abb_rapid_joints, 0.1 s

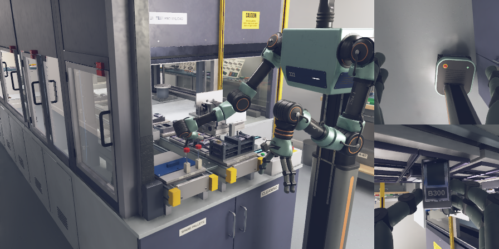R joints 27 13 44 -36 -109 36, 382 -507 211, -62 -61 -50, 70 -71 0, 31, tips 0 -24 145, 12 24 146, -12 24 147. L joints 2 -2 120 -3 -114 89, 428 231 310, 13 1 -99, 2 -100 0, 126, tips 0 75 145, 12 -74 147, -12 -74 147. Torso joints 931. Base. Camera 1089 1023 798, -38 -88 -29, -92 39 0
T_ROB_R: MoveAbsJ [27.0,12.9,44.0,-35.8,-108.9,35.6], vmax, fine, tool0;
T_ROB_R: g_MoveTo 31.1;
T_ROB_R: Set_thumb [0.0,-24.3,145.3];
T_ROB_R: Set_index [11.5,24.0,146.2];
T_ROB_R: Set_middle [-11.5,23.7,146.7];
T_ROB_L: MoveAbsJ [2.1,-2.4,119.9,-2.9,-114.4,89.4], vmax, fine, tool0;
T_ROB_L: g_MoveTo 126.1;
T_ROB_L: Set_thumb [0.0,75.1,145.4];
T_ROB_L: Set_index [11.5,-74.1,146.5];
T_ROB_L: Set_middle [-11.5,-74.1,146.5];
Set_torso [930.9];
Set_base [0.0,0.0,0.0];

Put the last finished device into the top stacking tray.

T_ROB_R: g_MoveTo 16.1;
T_ROB_R: Set_thumb [0.0,-7.1,138.7];
T_ROB_R: Set_index [11.5,11.2,142.6];
T_ROB_R: Set_middle [-11.5,9.9,141.9];
Set_base [-0.1,0.0,0.0];
